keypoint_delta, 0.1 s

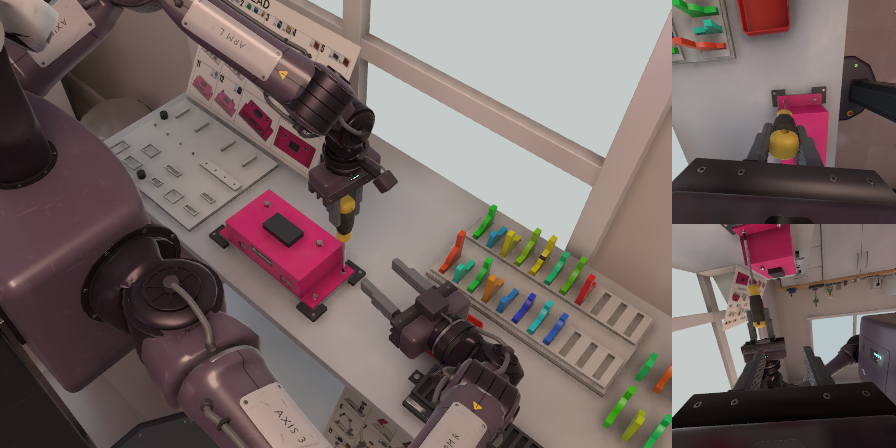R 69 801 553, -62 6 78, -78 -4 -62, 50. L 12 849 719, 0 100 0, -79 0 -61, 31. Base. Camera 1038, 0 77 63, 100 0 0

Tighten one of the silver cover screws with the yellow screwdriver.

R500500500 L501502500520499525480500469 B500500500
